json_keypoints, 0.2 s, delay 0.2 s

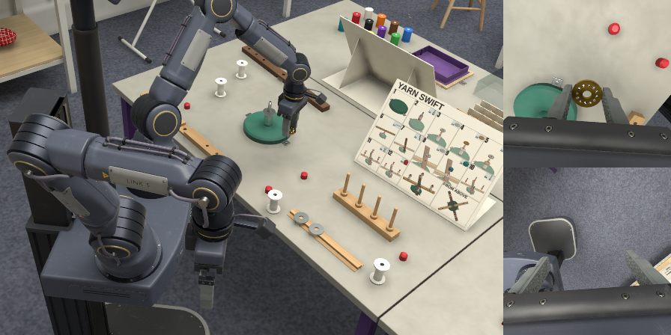R 288 -397 414, 0 0 -100, 0 -100 0, 110. L 432 436 126, 1 0 -100, -45 -89 0, 43. Base. Camera 357 -1062 1260, -2 75 -66, 99 8 7
{"right": {"points": [288.5, -397.1, 534.1, 288.2, -332.0, 414.1, 288.2, -462.0, 414.1]}, "left": {"points": [431.7, 436.2, 245.9, 418.2, 407.8, 125.9, 446.4, 464.0, 125.9]}, "base": [0.0, 0.0, 0.000]}

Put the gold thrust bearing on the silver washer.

{"right": {"points": [288.7, -397.0, 534.0, 288.6, -332.0, 414.0, 288.5, -462.0, 414.1]}, "left": {"points": [385.8, 531.6, 264.3, 373.9, 506.4, 144.2, 398.4, 557.5, 144.4]}}
